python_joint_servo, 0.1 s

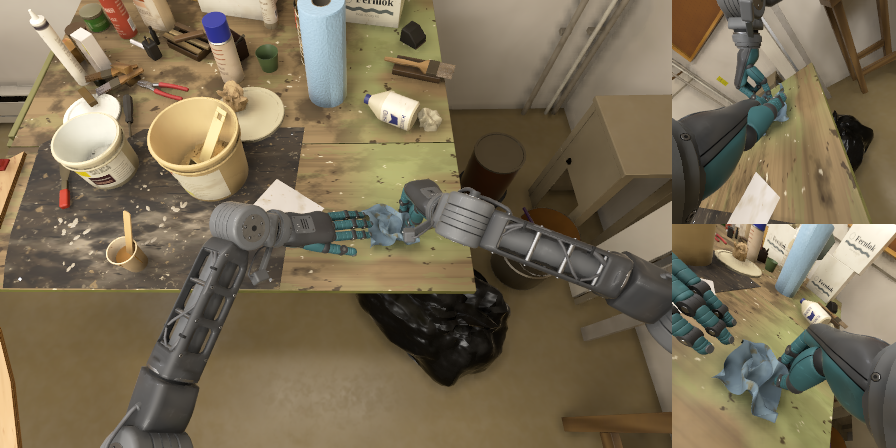R joints 62 8 -74 82 29 -72 62, 589 110 846, 3 10 -99, 98 20 5, 0, tips 15 37 125, 24 52 126, 7 51 126, -10 40 66. L joints 23 55 -21 101 90 -71 -55, 516 292 849, 12 -6 -99, -30 95 -9, 29, tips 56 -104 75, 27 -143 97, 5 -153 102, -18 -145 97. Torso joints 357. Base. Camera 193 232 1587, 46 4 -89, 1 -100 -4
right.servo_j([1.086, 0.135, -1.295, 1.436, 0.508, -1.250, 1.089])
right.gripper.move(0.000)
right.move_thumb(0.015, 0.037, 0.125)
right.move_index(0.024, 0.052, 0.126)
right.move_middle(0.007, 0.051, 0.126)
right.move_ring(-0.010, 0.040, 0.066)
left.servo_j([0.396, 0.961, -0.362, 1.763, 1.563, -1.235, -0.965])
left.gripper.move(0.029)
left.move_thumb(0.056, -0.104, 0.075)
left.move_index(0.027, -0.143, 0.097)
left.move_middle(0.005, -0.153, 0.102)
left.move_ring(-0.018, -0.145, 0.097)
torso.move(0.357)
base.move(0.000, 0.000, 0.000)

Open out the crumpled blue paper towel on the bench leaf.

right.move_thumb(0.015, 0.043, 0.125)
right.move_index(0.023, 0.046, 0.125)
right.move_middle(0.007, 0.046, 0.125)
right.move_ring(-0.010, 0.041, 0.066)
left.servo_j([0.406, 0.953, -0.367, 1.745, 1.570, -1.248, -0.992])
left.move_thumb(0.056, -0.104, 0.074)
left.move_index(0.026, -0.143, 0.097)
left.move_middle(0.005, -0.153, 0.101)
